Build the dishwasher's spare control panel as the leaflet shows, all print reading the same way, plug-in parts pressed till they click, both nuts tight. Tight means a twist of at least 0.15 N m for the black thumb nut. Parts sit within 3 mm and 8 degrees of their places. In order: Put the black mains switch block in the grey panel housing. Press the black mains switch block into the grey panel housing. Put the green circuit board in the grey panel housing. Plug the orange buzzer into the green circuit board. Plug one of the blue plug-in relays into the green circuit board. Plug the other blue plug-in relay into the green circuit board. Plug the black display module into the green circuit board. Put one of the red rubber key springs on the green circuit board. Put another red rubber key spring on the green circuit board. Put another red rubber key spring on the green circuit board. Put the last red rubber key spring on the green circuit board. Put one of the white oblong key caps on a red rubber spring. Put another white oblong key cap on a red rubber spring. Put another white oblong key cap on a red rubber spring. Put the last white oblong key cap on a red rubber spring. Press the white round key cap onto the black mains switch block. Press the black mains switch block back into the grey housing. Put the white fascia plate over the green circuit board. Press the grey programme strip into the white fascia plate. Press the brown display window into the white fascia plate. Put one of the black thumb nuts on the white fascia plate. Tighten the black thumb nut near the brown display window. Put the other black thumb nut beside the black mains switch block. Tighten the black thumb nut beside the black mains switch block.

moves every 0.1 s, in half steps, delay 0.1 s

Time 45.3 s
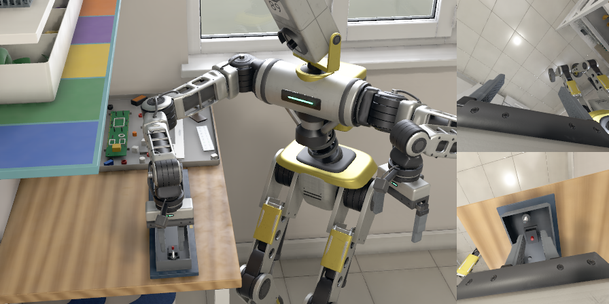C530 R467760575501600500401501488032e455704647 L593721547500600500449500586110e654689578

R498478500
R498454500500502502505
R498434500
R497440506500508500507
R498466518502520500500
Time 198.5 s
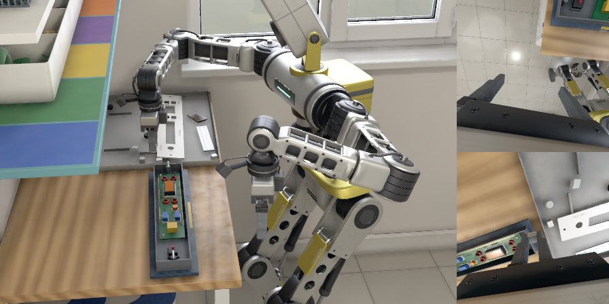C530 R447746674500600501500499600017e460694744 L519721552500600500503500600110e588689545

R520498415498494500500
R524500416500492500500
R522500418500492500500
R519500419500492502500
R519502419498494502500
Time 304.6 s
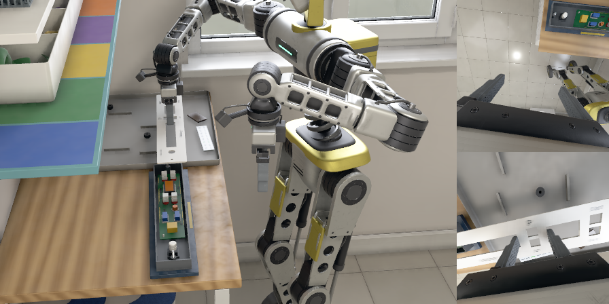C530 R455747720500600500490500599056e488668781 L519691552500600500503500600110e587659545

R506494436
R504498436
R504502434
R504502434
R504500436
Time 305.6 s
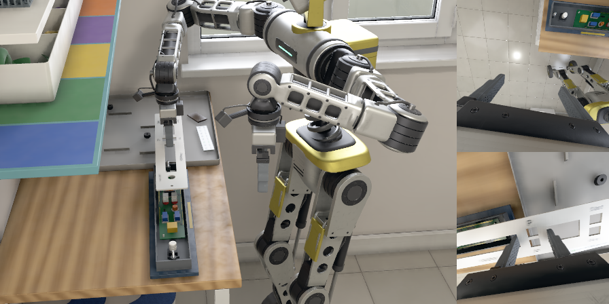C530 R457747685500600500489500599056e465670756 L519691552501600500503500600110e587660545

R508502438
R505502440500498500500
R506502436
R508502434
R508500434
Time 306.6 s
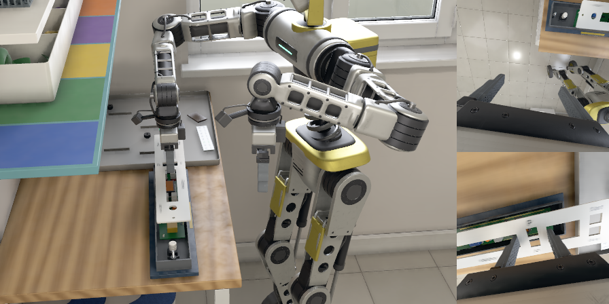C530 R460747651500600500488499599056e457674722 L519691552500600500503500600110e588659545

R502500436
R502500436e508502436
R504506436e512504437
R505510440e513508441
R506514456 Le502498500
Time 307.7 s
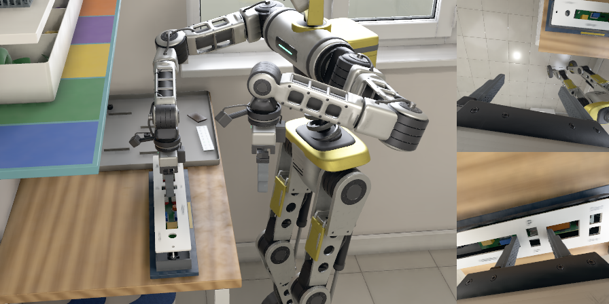C530 R461751628500600500488500599056e461677698 L519691552500600500503500600110e588659545

hold
hold
R500502500
R500504500
R500506500
R500506498
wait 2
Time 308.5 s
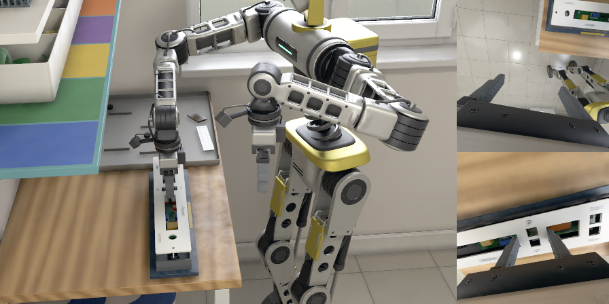C530 R461752628500600500488500599056e461678698 L519691552500600500503500600110e588659545

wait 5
R498502500
R496502500
R498504500
hold
R500502500500500502500
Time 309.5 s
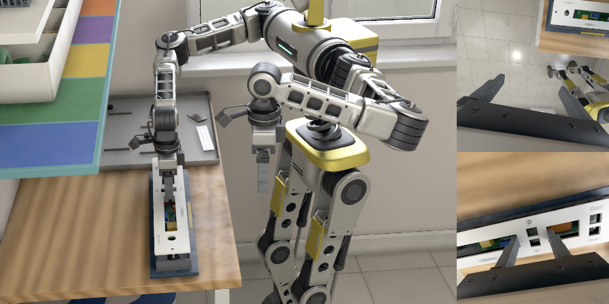C530 R461753628500600500488500599056e461679698 L519691552500600500503500600110e588659545

R500500500
R500498500500500500500
hold
hold
hold
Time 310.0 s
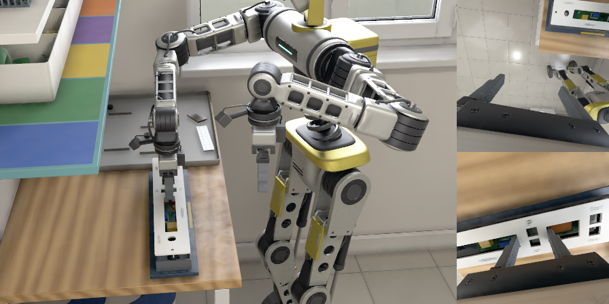C530 R461753628499600500488500599056e461678698 L519691552500600500503500600110e588659545

R502500500
hold
R502502502
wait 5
R500502500
R500504500
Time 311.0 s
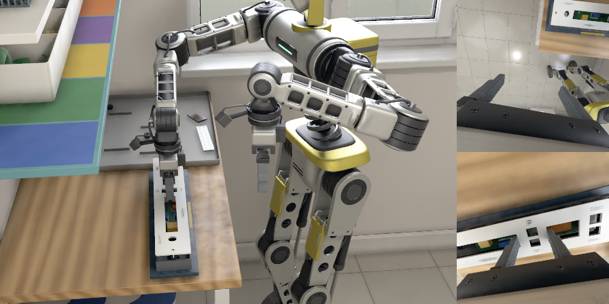C530 R461753629499600500488500599056e461679698 L519691552500600500503500600110e588659545

R500506500
R500506500
R500504500
hold
hold
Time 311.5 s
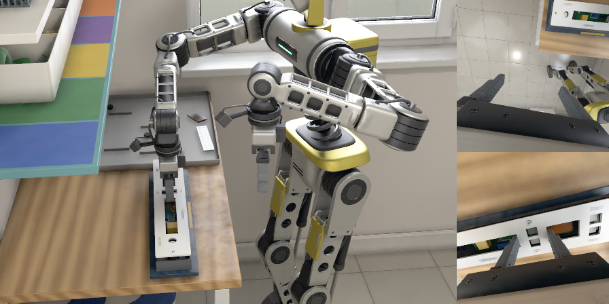C530 R461755629499600500488500599056e462679698 L519691552500600500503500600110e588659545

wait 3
R500500498
R500502498
R500504498
R500506500
R500508500
R500508500
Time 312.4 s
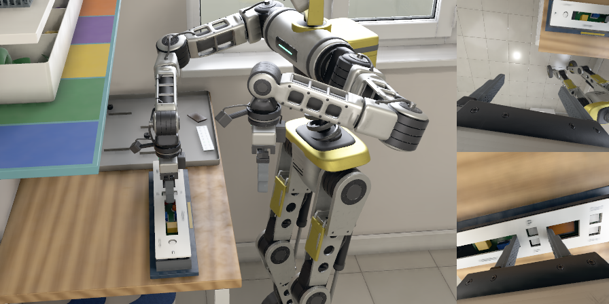C530 R461756628499600500488500599056e462680697 L519691552500600500503500600110e588659545

R500506500
R502504500
hold
hold
hold
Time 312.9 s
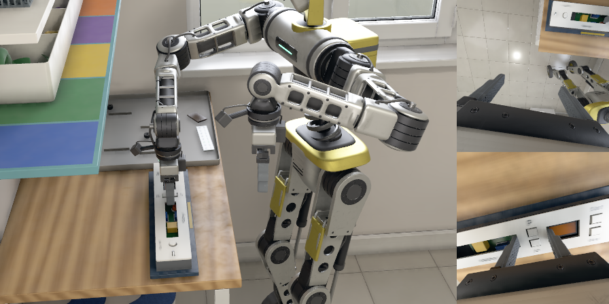C530 R461757628499600500488500599056e462681697 L519691552500600500503500600110e588659545

hold
hold
R498500500
hold
R500502500
hold
R500502500
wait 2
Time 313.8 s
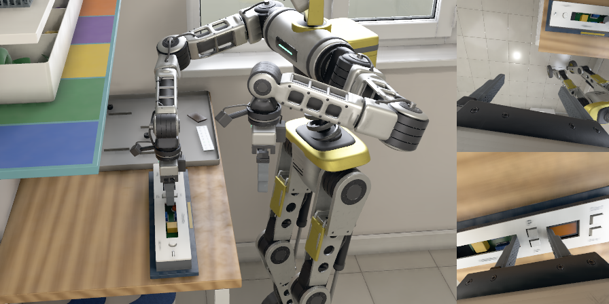C530 R461757628499600500488500599056e462681697 L519691552500600500503500600110e588659545

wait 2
R500502500500500500514
R500500500500500500507
hold
R500500500
hold
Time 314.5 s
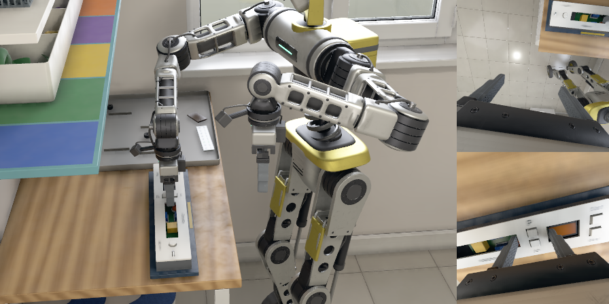C530 R461758628499600500488500599063e462681697 L519691552500600500503500600110e588659545

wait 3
R500482500
R502464504500498500503
R504456518500490498503
R505460533500484498495
R502476524500488500500
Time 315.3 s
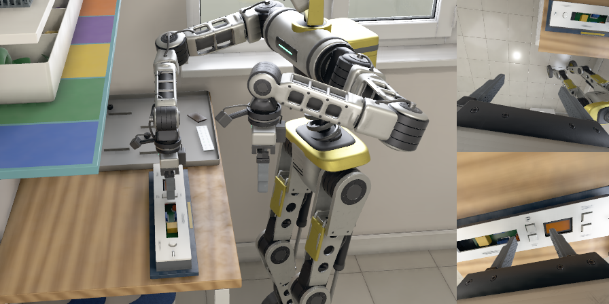C530 R462750631500600500483500599066e460677702 L519691552500600500503500600110e588659545

R501492508
hold
hold
hold
hold
R506490527500486498497
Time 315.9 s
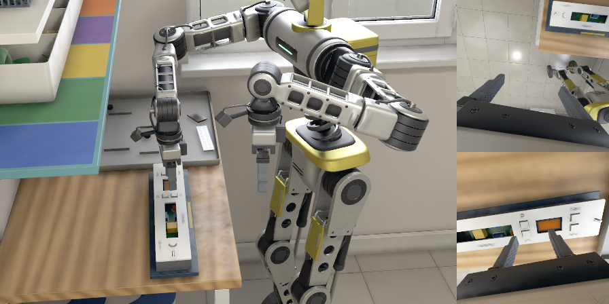C530 R462748633500600500480500598061e459676703 L519691552500600500503500600110e588659545

R509482553500472498506
R510484565498468500500
R512492565500468500500e491482559
R514498564502468500500
R516502564502468500497
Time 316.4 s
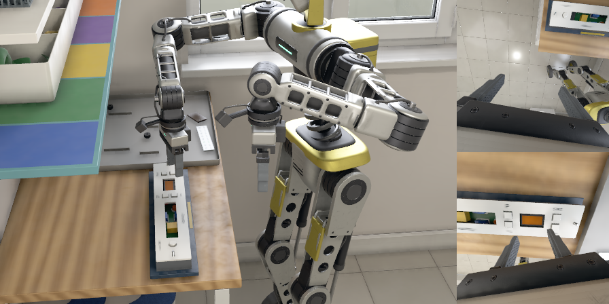C530 R465745646500600499458501591057e457673716 L519691552500600500503500600110e588659545

R516504566500466500500
R516506568500466498500
R514504566500468498500
R514504564502468500497
R514502564502468500500
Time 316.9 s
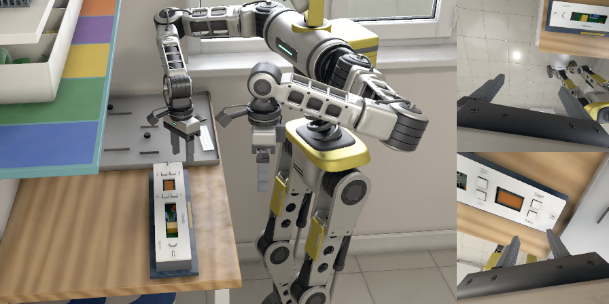C530 R469746664501600499432501574054e458672733 L519691552500600500503500600110e588659545

R514502566500468500500
R512504565500468500500e518490562
R512504563500468500497e521488558
R512504565500468500507
R512506569500468500500
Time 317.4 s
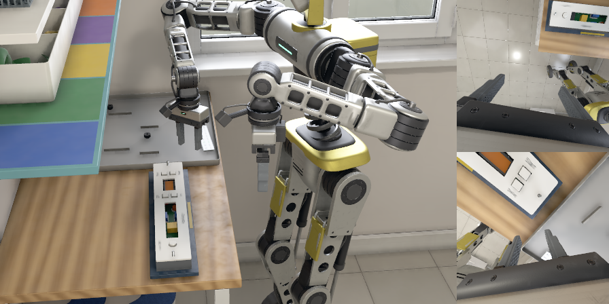C530 R473747681500600500413500550048e462670749 L519691552500600500503500600110e588659545

R510504567502468500500
R510504565502468500500
R510504565500468500500
R510506565500468500496
R512504565502468500500
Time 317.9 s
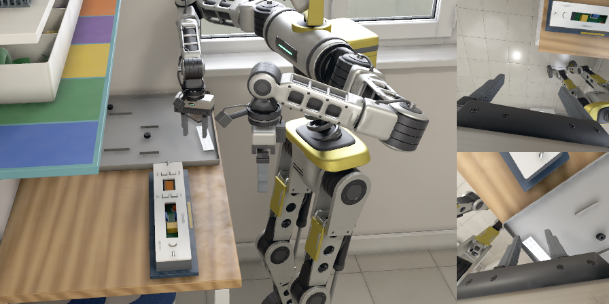C530 R476748699500600499402500521048e473668768 L519691552500600500503500600110e588659545

R514502568502468500500
R514512570500468500500
R512526571500470500500
R512536571500474498500
R510540567500478500503
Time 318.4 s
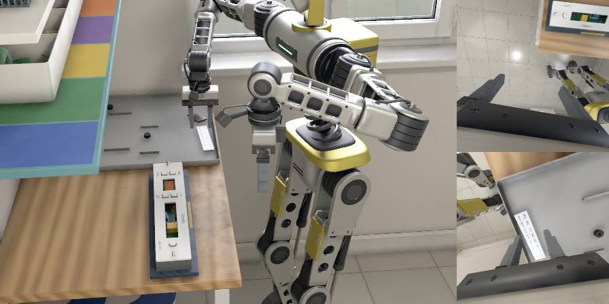C530 R479751718500600500400500491044e491668784 L519691552500600500503500600110e588659545

R508542545502486500500
R504540520502494500495
R502524504
hold
hold
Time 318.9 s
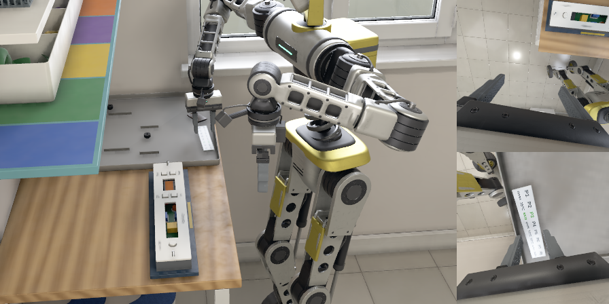C530 R481761728500600500402500480042e498668787 L519691552500600500503500600110e588659545

R500500500
hold
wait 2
R500504498
R500510498500500500503
R500516498
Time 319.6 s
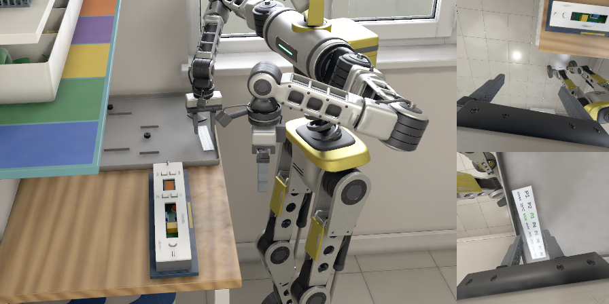C530 R481762728500600500402500480045e497669787 L519691552500600500503500600110e588659545

R500520496498500500496
R500520496
R500516498500502502500
R500506498
R500502500500500500500
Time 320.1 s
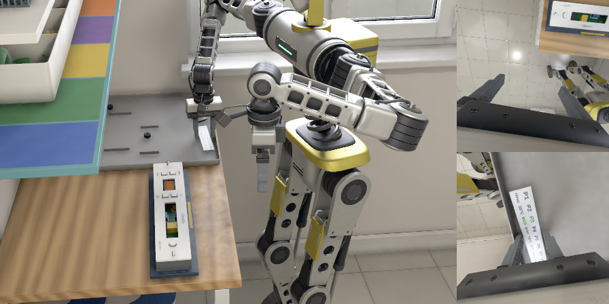C530 R481766727500600500402500481041e494670785 L519691552500600500503500600110e588659545

hold
hold
hold
R500500500500500500460
hold
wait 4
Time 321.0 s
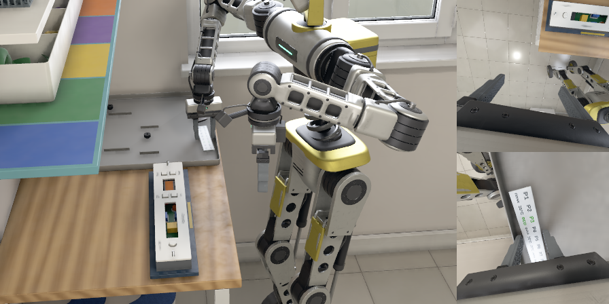C530 R481766727500600500402500481035e494670785 L519691552500600500503500600110e588659545

hold
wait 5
R500494500
R498486500
R496480498
R496476496
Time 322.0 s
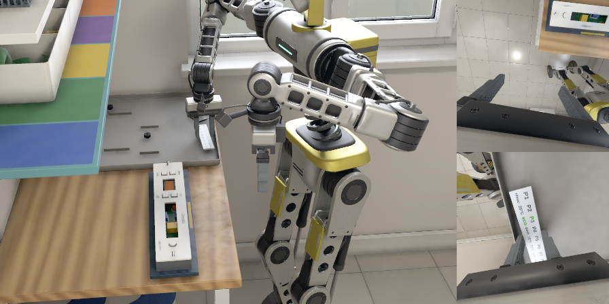C530 R481764727500600500402500481035e495669786 L519691552500600500503500600110e588659545

R495474493
R491476493
R491480493
R495486493
R496492496
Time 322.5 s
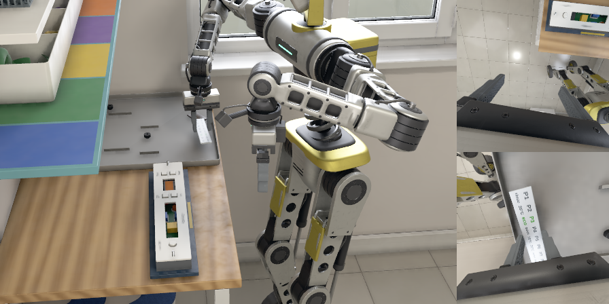C530 R479758726500600500402500481035e496668787 L519691552500600500503500600110e588659545

hold
hold
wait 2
R495494489500502500500
R490486475
R484480460
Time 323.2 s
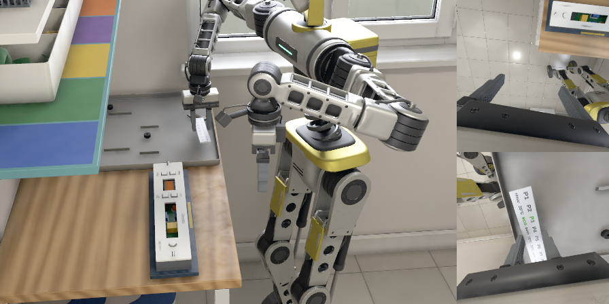C530 R478757724500600500402500481035e496668786 L519691552500600500503500600110e588659545

R478476450
R475474445
R475474444500502500500
R477474442
R481476442500502500500
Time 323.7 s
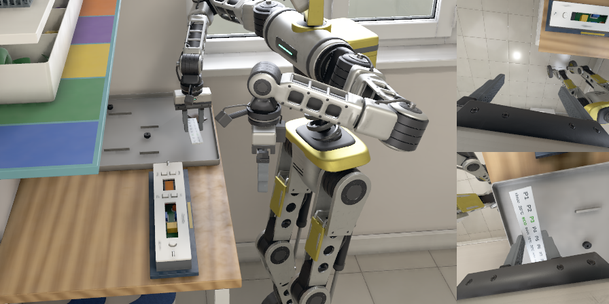C530 R473751711500600500402500482035e483669778 L519691552500600500503500600110e588659545

R486484438
R488494437
R490498437500502500500
R490498437
R491498439
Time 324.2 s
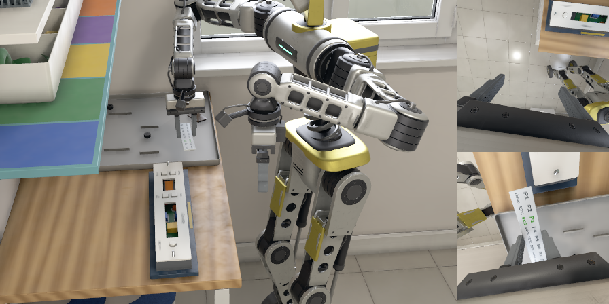C530 R469747694500600500401500484035e470670763 L519691552500600500503500600110e588659545

R491498439
R490498437498502500500
R490498435
R492498435500502500500
R492498435
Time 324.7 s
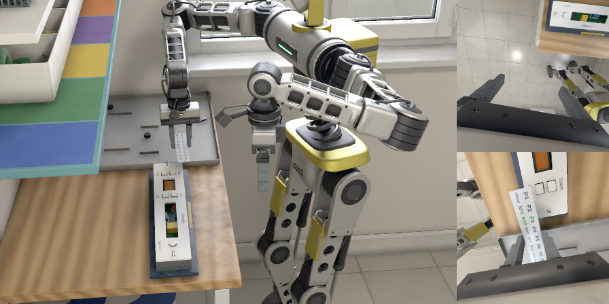C530 R466747677501600500401501485035e461671747 L519691552500600500503500600110e588659545

R492498435
R490500437500502502500
R488498435
R488498433498502500500
R490500435
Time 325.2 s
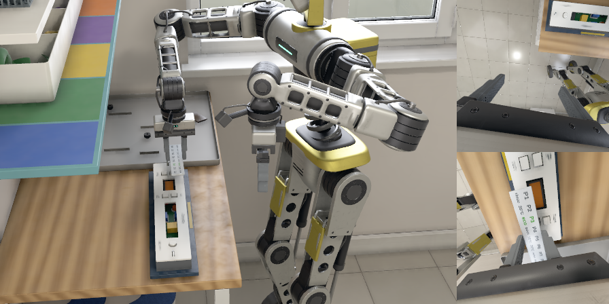C530 R463746659500600500401500487035e457673729 L519691552500600500503500600110e588659545

R494502437
R500502436
R504502434e506502434
R502504436e508500436
R500504438
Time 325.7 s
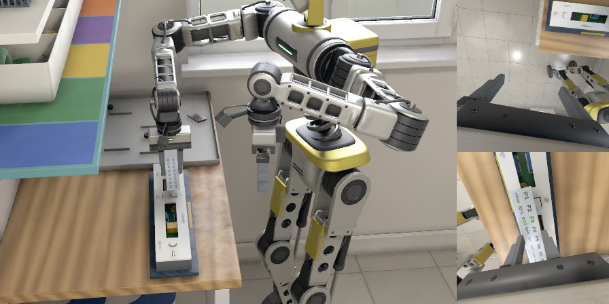C530 R462747640501600500401501487035e458675708 L519691552500600500503500600110e588659545

R502504436500502500500
R504502434
R506504434
R504504436
R504506436
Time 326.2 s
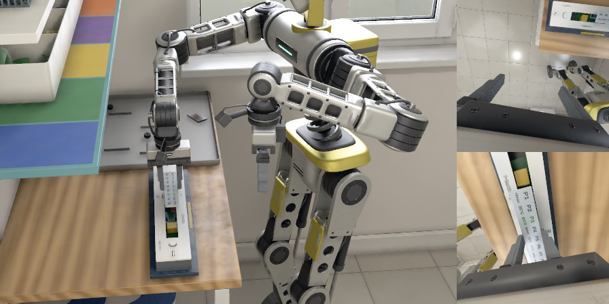C530 R463748622501600500401501488035e464678691 L519691552500600500503500600110e587659545

R502506436
R504512434
R506516438
R504520454
R500520474
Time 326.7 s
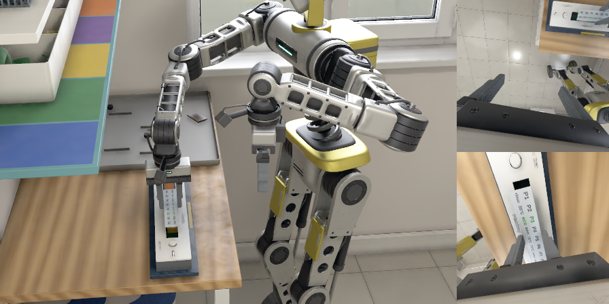C530 R464751605501600500401501488035e475681674 L519691552500600500503500600110e587659545

R501514490
hold
hold
hold
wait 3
R498502500500502500500
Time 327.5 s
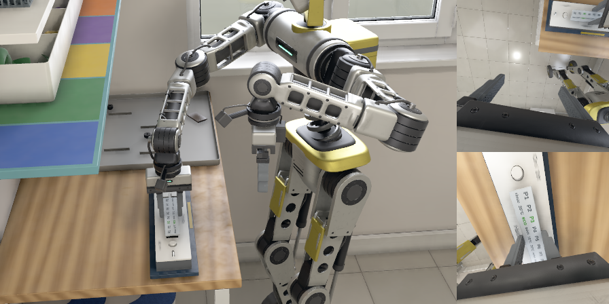C530 R464754603501600500401501488035e477683672 L519691552500600500503500600110e588659545

R498506500
R500508500
R500508500498500500500
hold
hold
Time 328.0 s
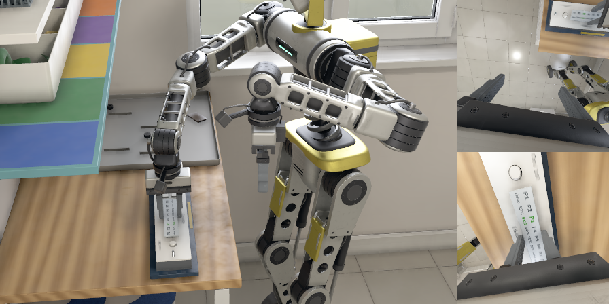C530 R464755603501600499401501489035e477683672 L519691552500600500503500600110e588659545

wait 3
R502502500
R502504502
hold
R500504502
R500502500
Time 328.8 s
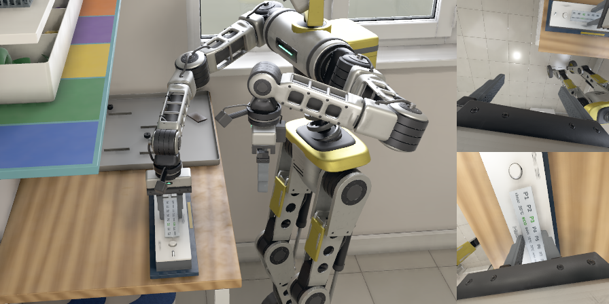C530 R464756603501600499401501489035e477684673 L519691552500600500503500600110e588659545

R500504500
R500506500
R500506500
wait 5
R500508500
R500512500
R500516500
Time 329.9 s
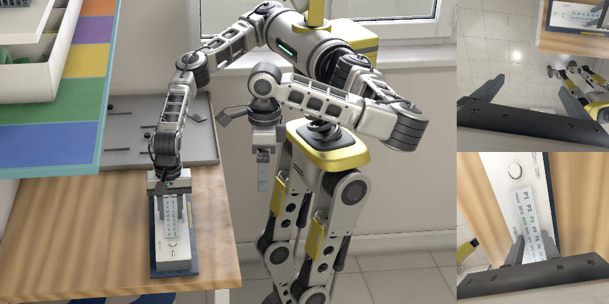C530 R464756603500600499401500489035e477684672 L520691552500600500503500600110e588659545

R502518500
R502520500
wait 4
R502514500
R502510500
R502504500
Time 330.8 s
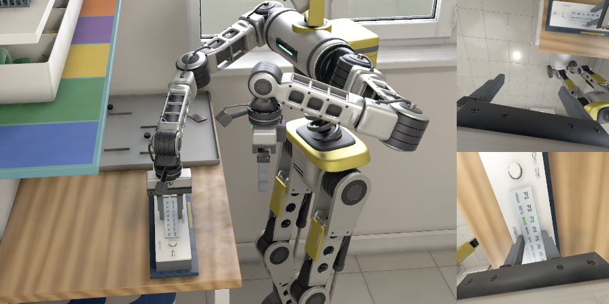C530 R464756603500600499401500489035e477684673 L520691552500600500503500600110e588659545

R502500500
Re500492498
hold
R500500500
hold
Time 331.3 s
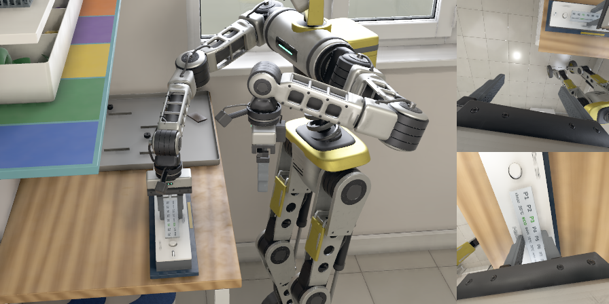C530 R464756603500600499401500489035e477683673 L519691552500600500503500600110e588659545

R500500500500500500509
hold
R500500500500500500509
R500500500500500500509
R500500500500500500509
hold
R500500500500500500509
R500498500
R500496500
R500494500
hold
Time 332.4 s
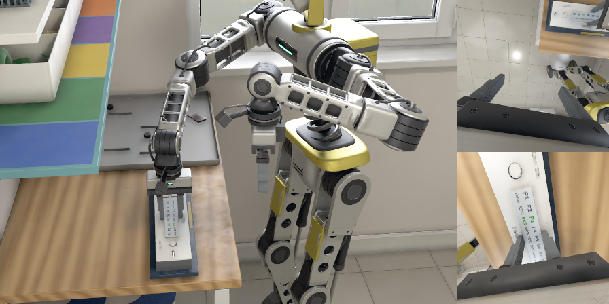C530 R464756603500600499401500489036e477683673 L519691552500600500503500600110e588659545

hold
R500498500
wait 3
R500502500
R500504500
R500506502
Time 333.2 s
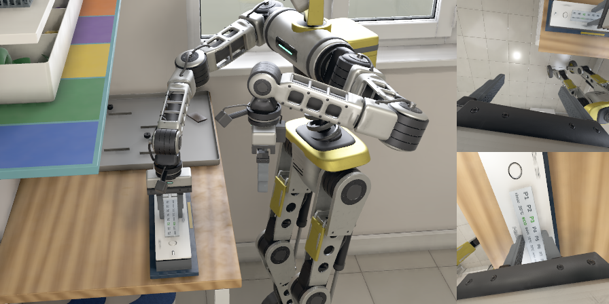C530 R464756603500600499401500489036e477683673 L519691552500600500503500600110e588659545

R500506502
hold
R500504500500500500509
hold
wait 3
R500502500500500500514
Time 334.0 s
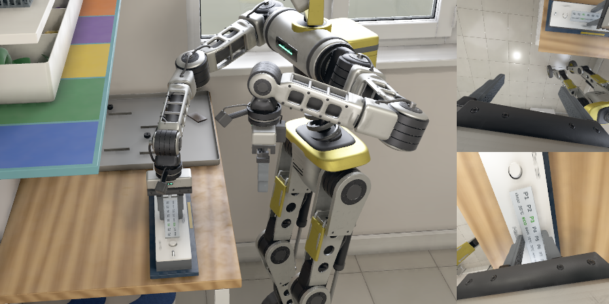C530 R464756603500600499401500489036e477683673 L519691552500600500503500600110e588659545

R500502500500500500506
R500502500
hold
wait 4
R498482502502500500504
R497464508502498500500
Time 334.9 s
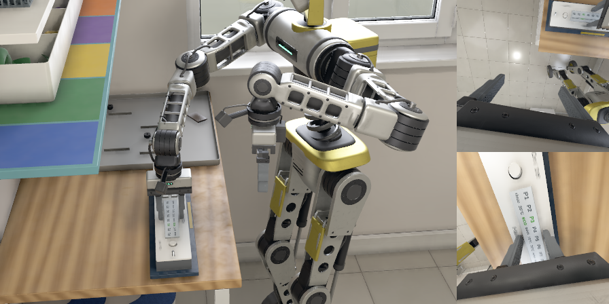C530 R464756603500600499401500489042e477683673 L519691552500600500503500600110e588659545

R499456534500496500500
R501462558500496500500
R500478544
hold
R502500500
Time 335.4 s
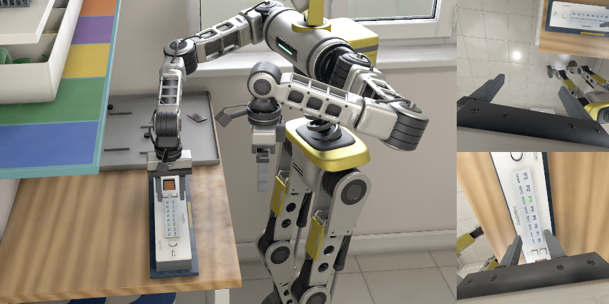C530 R464747612500600500401500486046e468678683 L519691552500600500503500600110e588659545

R502500500500500498503
hold
R499498506500498500496
R501492536500496500500e477486534
R500486570500494500500
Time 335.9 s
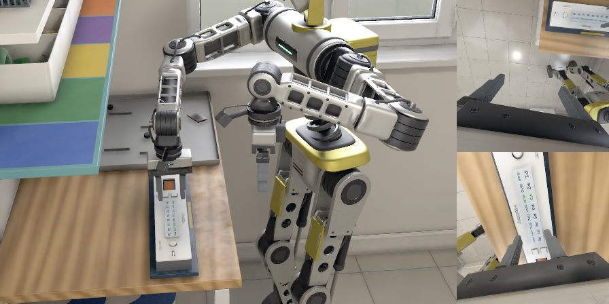C530 R464747613501600500401501486044e468678684 L519691552500600500503500600110e588659545

R500488590500494500500
R501494595500492500500
R505498595502492500500
R506496593502492500500e480484587
R503498595502492498500 Le502496500
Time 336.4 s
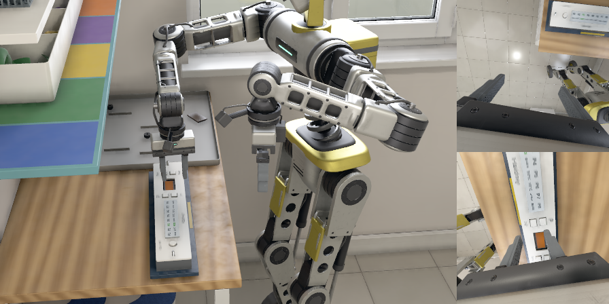C530 R465745635500600500402500479044e459675706 L519691552500600500503500600110e588659545

R501500595500492498500
R503504595500492500500
R504508593502492500500
R504506591502492498500
R504502591500492498500
